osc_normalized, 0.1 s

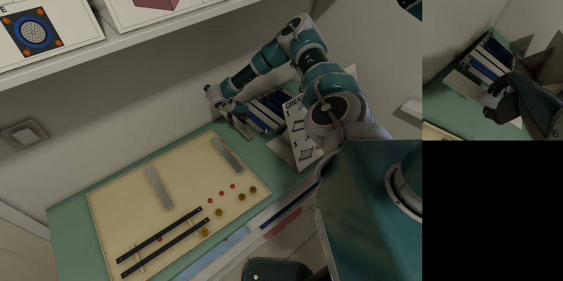R 224 -609 937, 0 1 -100, -80 -59 -1, 29, tips 16 24 124, 24 68 126, 7 68 125, -10 43 56, -22 42 51. Base. Camera 259 112 1649, 8 -65 -76, -100 -4 -7

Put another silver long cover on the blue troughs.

[-0.085, -0.065, -0.002, 0.007, -0.018, -0.001, 0.71, 0.000, 0.000, 0.000, 0.000, 0.000, 0.000, 0.000, 0.000, 0.000, 0.000, 0.000, 0.000, 0.000, 0.000, 0.000, 0.000, 0.000, 0.000]
